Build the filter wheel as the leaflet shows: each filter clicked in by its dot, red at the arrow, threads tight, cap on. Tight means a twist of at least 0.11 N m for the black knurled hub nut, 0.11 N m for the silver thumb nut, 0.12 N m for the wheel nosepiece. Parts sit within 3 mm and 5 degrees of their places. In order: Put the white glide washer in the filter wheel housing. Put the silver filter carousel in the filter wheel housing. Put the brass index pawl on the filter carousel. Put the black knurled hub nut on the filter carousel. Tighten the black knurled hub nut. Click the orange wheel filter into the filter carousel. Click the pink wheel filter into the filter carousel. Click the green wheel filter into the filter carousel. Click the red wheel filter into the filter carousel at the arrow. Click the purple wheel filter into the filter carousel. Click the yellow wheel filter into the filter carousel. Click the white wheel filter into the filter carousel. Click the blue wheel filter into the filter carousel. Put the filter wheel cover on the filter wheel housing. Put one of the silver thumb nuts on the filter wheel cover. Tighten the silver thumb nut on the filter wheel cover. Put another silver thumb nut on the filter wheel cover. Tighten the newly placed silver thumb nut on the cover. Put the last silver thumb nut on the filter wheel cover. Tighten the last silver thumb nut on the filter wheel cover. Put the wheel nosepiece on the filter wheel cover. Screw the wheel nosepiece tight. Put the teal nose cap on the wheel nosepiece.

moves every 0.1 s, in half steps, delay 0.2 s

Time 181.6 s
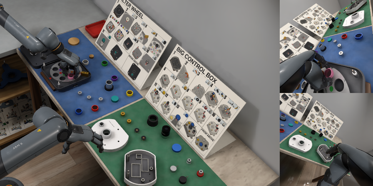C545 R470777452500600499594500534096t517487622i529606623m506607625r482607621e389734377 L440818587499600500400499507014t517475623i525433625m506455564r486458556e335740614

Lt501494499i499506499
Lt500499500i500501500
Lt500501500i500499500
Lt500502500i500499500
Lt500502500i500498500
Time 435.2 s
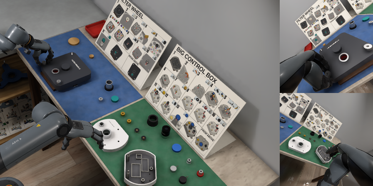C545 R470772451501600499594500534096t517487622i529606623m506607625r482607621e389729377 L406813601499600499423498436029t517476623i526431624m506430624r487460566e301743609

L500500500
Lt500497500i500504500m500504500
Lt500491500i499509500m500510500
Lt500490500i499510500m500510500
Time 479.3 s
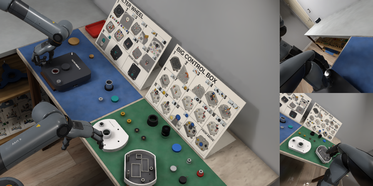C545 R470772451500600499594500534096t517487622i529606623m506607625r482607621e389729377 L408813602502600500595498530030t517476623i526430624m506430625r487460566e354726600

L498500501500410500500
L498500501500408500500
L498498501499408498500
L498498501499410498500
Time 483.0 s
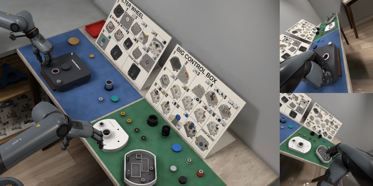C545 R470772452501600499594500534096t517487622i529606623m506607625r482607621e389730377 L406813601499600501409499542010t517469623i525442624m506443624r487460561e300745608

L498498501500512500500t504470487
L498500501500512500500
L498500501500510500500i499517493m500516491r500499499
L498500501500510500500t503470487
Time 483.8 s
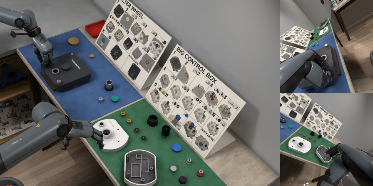C545 R470772452501600499594500534096t517487622i529606623m506607625r482607621e389730377 L406813602499600501418499558010t518468623i525441624m506444624r486457556e303743609

L500498500500512500500
L498498501500512500500
L498498501502510499500
hold
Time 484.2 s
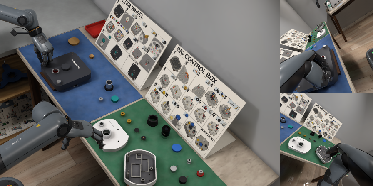C545 R470772452500600499594500534096t517487622i529606623m506607625r482607621e389730377 L406813602500600501424499565009t519468623i525441625m506444624r486457556e305742610

L500498500500504500500
L500498500501504502500
L500498500501504502500t500466484
L500498500500504500500
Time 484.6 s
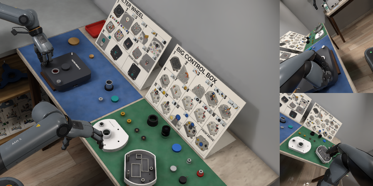C545 R470772452501600499594500534096t517487622i529606623m506607625r482607621e389730377 L406813602500600501426499568009t520468622i525441625m506444624r486457556e307740610

L500498500500506500500
L500498500500506500500
L500498500500504500500
L501498502500504500500
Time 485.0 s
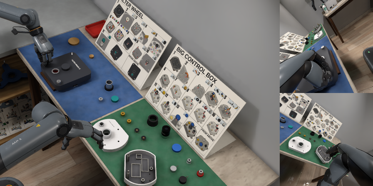C545 R470772452501600499594500534096t517487622i529606623m506607625r482607621e389730377 L406813602499600501429499570009t519468623i525441625m506444624r486457556e308739610

L499498502500504500500
L499498502500504500500
L501498502500504500500
L500498500502506499500
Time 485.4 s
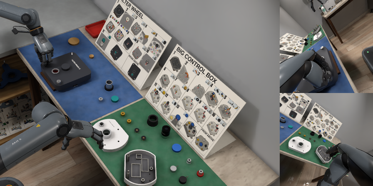C545 R470772451500600499594500534096t517487622i529606623m506607625r482607621e389730377 L406813602500600501430499572009t519468623i525441625m506444624r486457556e309738610

L500498500502506499500t499467484m500518489
hold
L501498502500504500500
L501498502500506500500
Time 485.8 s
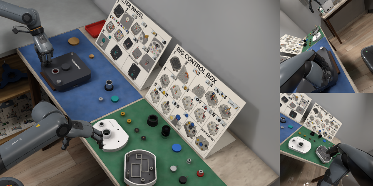C545 R470772452501600499594500534096t517487622i529606623m506607625r482607621e389730377 L406813602500600502433499574009t519468623i525441625m506444624r486457556e310737610

hold
L501498502500504500500
L499498502500506500500
Lt498467484
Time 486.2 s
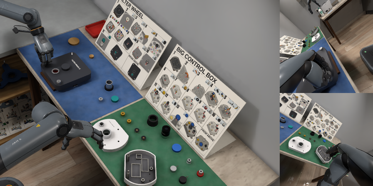C545 R470772452501600499594500534096t517487622i529606623m506607625r482607621e389730377 L406813602500600501435499576009t519468623i525441625m506444624r486457556e311736609

L500498500501504502500
L500498500500506500500
hold
L500498500500504500500
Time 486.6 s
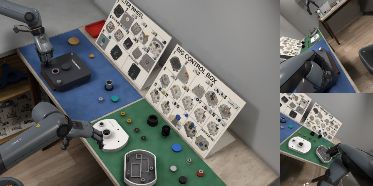C545 R470772452501600499594500534096t517487622i529606623m506607625r482607621e389730377 L406813602500600501437499578009t518468622i525441625m506444624r486457556e313734609

L500498500502506501500
hold
L500498500500504500500
L501498502500506500500
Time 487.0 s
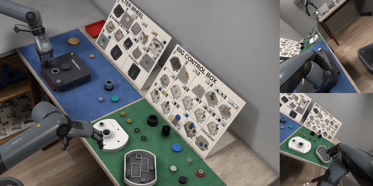C545 R470772452501600499594500534096t517487622i529606623m506607625r482607621e389730377 L406813602500600502439498580009t518468622i525441625m506444624r486457556e314733609

hold
L500498500500504500500
L500498500500506500500
hold
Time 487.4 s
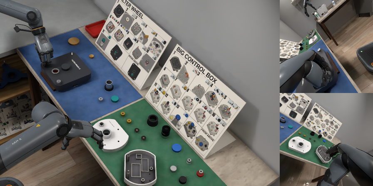C545 R470772451501600499594500534096t517487622i529606623m506607625r482607621e389730377 L406813602500600502441499581009t518468622i525441625m506444624r486457556e315732609

L500498500501504502500t498467484
L500498500500506500500
L500498500500506500500
hold
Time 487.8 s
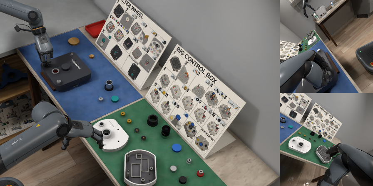C545 R470772452501600499594500534096t517487622i529606623m506607625r482607621e389730377 L406813602500600501444499583009t518468622i525441625m506444624r486457556e317731609

L500498500500504500500
L500498500500506500500
hold
L500498500501506502500
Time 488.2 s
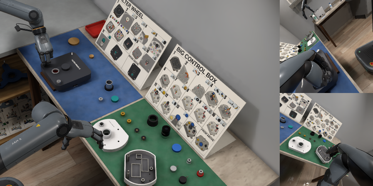C545 R470772452501600499594500534096t517487622i529606623m506607625r482607621e389730377 L406813602500600501446499584009t517468622i525441625m506444624r486457556e318730608

L500500500500500500500
hold
hold
hold
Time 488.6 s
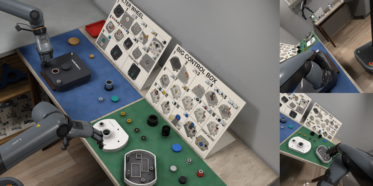C545 R470772451501600499594500534096t517487622i529606623m506607625r482607621e389730377 L406813602500600501447499585009t517468622i525441624m506444624r486457556e319729608

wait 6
Lt499470488i499519492m500517490
Lt499486495i499509497m500508496
Lt500500499i500499500m500499500
Lt500501500
Lt499501500i500499500m500498500
Lt499501500i500499500m500498500
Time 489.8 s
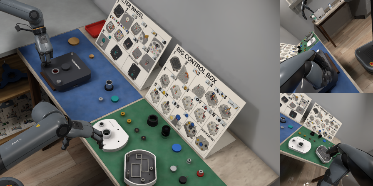C545 R470772451501600499594500534096t517487622i529606623m506607625r482607621e389730377 L407813602500600501447499585011t518469623i525440625m506443624r486457556e318730608

Lt500503500i500497500m500496500
Lt500508500i501491499m500488499r500502504
Lt500506501m500488500r500501505
Lt500502501i500495500m500493500r500501505
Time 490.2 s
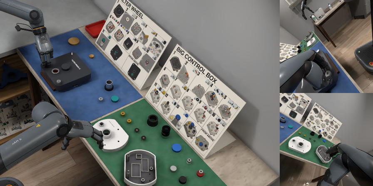C545 R470772452501600499594500534096t517487622i529606623m506607625r482607621e389730377 L407813602500600501447499585017t517472623i525437625m506440625r486457556e318730608

Lm500499501r500501506
Li500501500m500501500r500501505
Li500501500
Lr500500502
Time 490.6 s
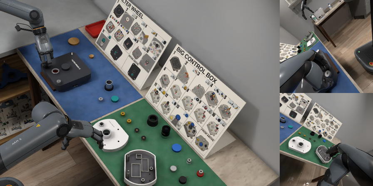C545 R470772452501600499594500534096t517487622i529606623m506607625r482607621e389730377 L406813602500600501447499585031t517477624i526430625m506430624r487459563e318730608

hold
hold
L500496500
L499490498
L499482498
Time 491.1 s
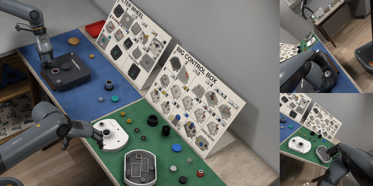C545 R470772452501600499594500534096t517487622i529606623m506607625r482607621e389730377 L406813602500600501447499585029t517476624i526430625m506430624r487460567e318730608

L498476499
L498472501
L500470500
L499474498
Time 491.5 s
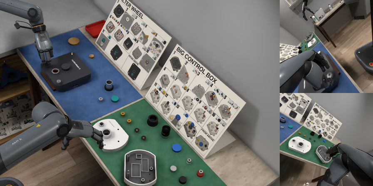C545 R470772452500600499594500534096t517487622i529606623m506607625r482607621e389730377 L406809602500600501447499585029t517476624i526430625m506430624r487460567e316731609

L499484498
L499492498
hold
hold
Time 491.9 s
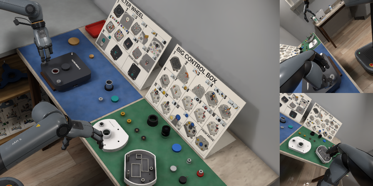C545 R470772452500600499594500534096t517487622i529606623m506607625r482607621e389730377 L406805602500600501447499585029t517476624i526430625m506430624r487460567e313733609

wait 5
L500494500
L500486500t500499500
L502476501
L502466501
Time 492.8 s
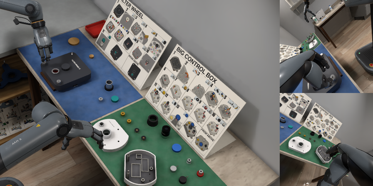C545 R470772452500600499594500534096t517487622i529606623m506607625r482607621e389730377 L406803601500600501447499585029t517476624i526430625m506430624r487460567e313734609

L500454500i500501500m500501500
L498450501i500499500m500499500
L500456500i500501500m500501500
L502464499
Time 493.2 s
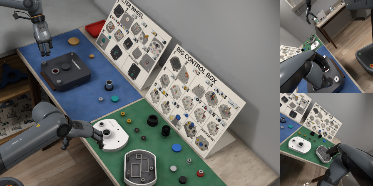C545 R470772452500600499594500534096t517487622i529606623m506607625r482607621e389730377 L406795602500600501447499585028t517475624i526431624m506431624r487460567e311735609

L501476498i500501500
L499486498
L498494501
hold
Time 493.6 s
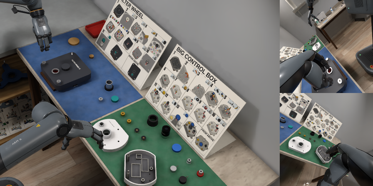C545 R470772452500600499594500534096t517487622i529606623m506607625r482607621e389730377 L407788601500600501447499585028t517475624i525431624m506431624r487460567e310736609

hold
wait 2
L501500502500498500500
L500500508500496500500
L499500519500490500500
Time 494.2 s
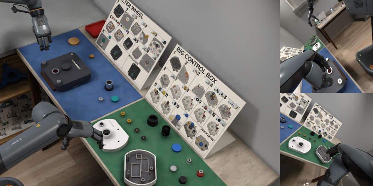C545 R470772452500600499594500534096t517487622i529606623m506607625r482607621e389730377 L406788602500600501447499585028t517475624i525431624m506432624r487460567e310736609

L499502527500486500500
L501504533500482500500e489526505
L502508537501476502500e488536508
L505510540499472502500e490544509
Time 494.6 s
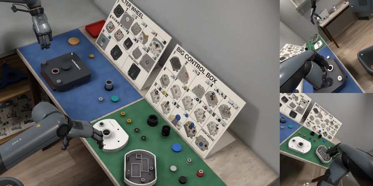C545 R470772452500600499594500534096t517487622i529606623m506607625r482607621e389730377 L406788605500600501441499581027t517475624i525431624m506432624r487460567e309738610

L507516542496470501500e494548510
L515522537494470502500e499556511
L524526533492470502500e510560512
L536530523490470503500e522564512
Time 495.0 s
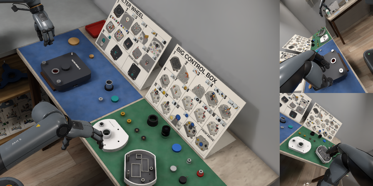C545 R470772452501600499594500534096t517487622i529606623m506607625r482607621e389730377 L407791614499600499426500568027t517475624i525431624m506432624r487460567e307747612

Re500500500 L547534512491472505500e530566512
L560534498491472505500e543568511
L572532482491476505500e557562509
L582532467491480505500e568558506
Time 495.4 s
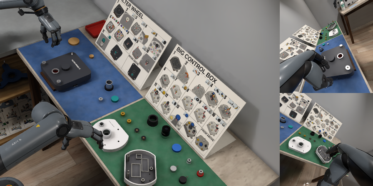C545 R470772452501600499594500534096t517487622i529606623m506607625r482607621e389731377 L414797619497600492413501550027t517475624i525431624m506432624r487460567e312760614

L592522451493482504500e577548501
L601516437497484503500e586540497
L603508423499488502500e593530493
L600498412502492501500e597518490
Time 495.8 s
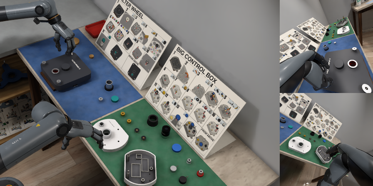C545 R470771452501600499594500534096t517487622i529606623m506607625r482607621e389729377 L432803612494598484406500535027t517475624i525431624m506432624r487460567e327773616

L598488404506494500500e596508486
L590482400508494500500e592498480
L582476400510496497500e587490476
L571474403511498495500e578484474
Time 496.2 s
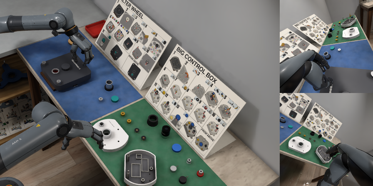C545 R470772452501600499594500534096t517487622i529606623m506607625r482607621e389730377 L454804594492598484404497529027t517475624i525431624m506432624r487460567e348777613

L558474409513498494500e567482473
L550474418512498492500e559480475
L540476429510498493500e549482476
L529480442509500493500e538484479
